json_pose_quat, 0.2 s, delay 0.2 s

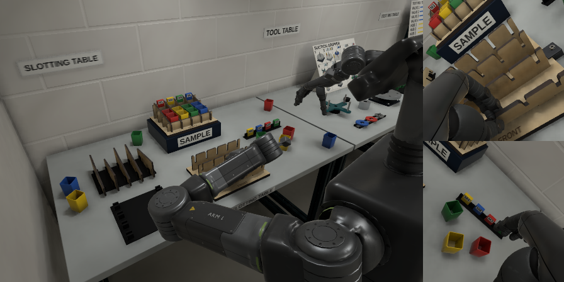R 424 -365 204, 0 0 -100, 100 0 0, 96, tips 15 -12 123, 21 106 124, 4 106 125, -13 107 122, -28 104 102. L 450 -25 45, 10 -3 -99, -98 14 -11, 0, tips 15 -40 124, 22 -54 126, 7 -54 125, -10 -43 56, -22 -42 51. Base. Camera -41 518 634, 65 -55 -53, -65 -76 -1
{"right": {"position": [0.424, -0.365, 0.204], "rotation": [0.001, -0.707, -0.707, 0.000], "gripper": 0.096, "thumb": [0.015, -0.012, 0.123], "index": [0.021, 0.106, 0.124], "middle": [0.004, 0.106, 0.125], "ring": [-0.013, 0.107, 0.122], "little": [-0.028, 0.104, 0.102]}, "left": {"position": [0.450, -0.025, 0.045], "rotation": [0.028, -0.654, 0.755, -0.046], "gripper": 0.000, "thumb": [0.015, -0.040, 0.124], "index": [0.022, -0.054, 0.126], "middle": [0.007, -0.054, 0.125], "ring": [-0.010, -0.043, 0.056], "little": [-0.022, -0.042, 0.051]}, "base": [0.000, 0.000, 0.000]}

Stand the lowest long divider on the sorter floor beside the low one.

{"right": {"position": [0.425, -0.365, 0.204]}, "left": {"position": [0.453, -0.025, 0.038], "rotation": [0.010, -0.655, 0.755, -0.022], "thumb": [0.017, -0.062, 0.115], "index": [0.020, -0.041, 0.120], "middle": [0.005, -0.044, 0.119], "ring": [-0.011, -0.043, 0.055]}}
